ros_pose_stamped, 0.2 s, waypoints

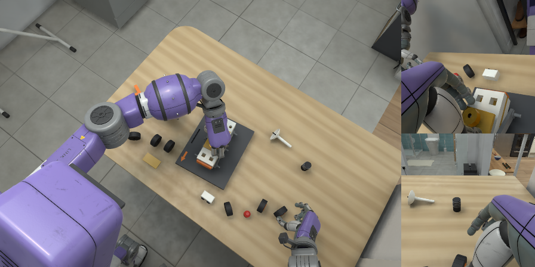R 510 -320 86, 17 48 -86, 94 -34 0, 38, tips 15 11 125, 15 83 126, 6 43 74, -10 40 66. L 547 -10 118, 0 1 -100, 61 79 0, 35, tips 15 -22 124, 24 -72 126, 6 -72 125, -10 -40 65. Base. Camera 271 -150 1058, 28 19 -94, 58 -82 0
right_pose: {position: {x: 0.5095, y: -0.3197, z: 0.0857}, orientation: {x: -0.790, y: -0.553, z: -0.216, w: 0.154}}
right_gripper: {position: 0.0377}
right_thumb: {thumb_x: 0.0149, thumb_y: 0.0105, thumb_z: 0.1247}
right_index: {index_x: 0.0151, index_y: 0.0831, index_z: 0.1257}
right_middle: {middle_x: 0.0064, middle_y: 0.0435, middle_z: 0.0737}
right_ring: {ring_x: -0.0098, ring_y: 0.0403, ring_z: 0.0660}
left_pose: {position: {x: 0.5467, y: -0.0105, z: 0.1179}, orientation: {x: -0.323, y: -0.946, z: -0.002, w: 0.003}}
left_gripper: {position: 0.0351}
left_thumb: {thumb_x: 0.0149, thumb_y: -0.0218, thumb_z: 0.1244}
left_index: {index_x: 0.0237, index_y: -0.0717, index_z: 0.1257}
left_middle: {middle_x: 0.0063, middle_y: -0.0721, middle_z: 0.1254}
left_ring: {ring_x: -0.0098, ring_y: -0.0400, ring_z: 0.0655}
base: {forward: 0.0000, left: 0.0000, turn_left: 0.000}

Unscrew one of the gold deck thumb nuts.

right_pose: {position: {x: 0.5096, y: -0.3195, z: 0.0857}, orientation: {x: -0.790, y: -0.553, z: -0.216, w: 0.154}}
right_gripper: {position: 0.0380}
right_thumb: {thumb_x: 0.0148, thumb_y: 0.0106, thumb_z: 0.1247}
right_index: {index_x: 0.0153, index_y: 0.0833, index_z: 0.1257}
right_middle: {middle_x: 0.0064, middle_y: 0.0435, middle_z: 0.0738}
right_ring: {ring_x: -0.0098, ring_y: 0.0406, ring_z: 0.0656}
left_pose: {position: {x: 0.5468, y: -0.0103, z: 0.1179}, orientation: {x: -0.319, y: -0.948, z: -0.002, w: 0.003}}
left_gripper: {position: 0.0208}
left_thumb: {thumb_x: 0.0149, thumb_y: -0.0308, thumb_z: 0.1244}
left_index: {index_x: 0.0237, index_y: -0.0617, index_z: 0.1257}
left_middle: {middle_x: 0.0063, middle_y: -0.0631, middle_z: 0.1254}
left_ring: {ring_x: -0.0098, ring_y: -0.0399, ring_z: 0.0655}
base: {forward: 0.0000, left: 0.0001, turn_left: 0.000}
